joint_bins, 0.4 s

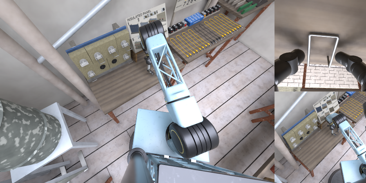R joints -26 76 -14 70 -5 65 64, 708 123 29, -37 -45 -81, 75 -66 2, 54, tips 0 -40 176, 30 122 159, 0 37 178, -30 125 157. Torso joints 635. Base. Camera 0 212 1014, 41 6 -91, 14 -99 0

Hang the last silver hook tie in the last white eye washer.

128 129 128 127 128 128 128 76 128 132 128 128 127 129 128 124 128 128 128 128 128 128 128 128
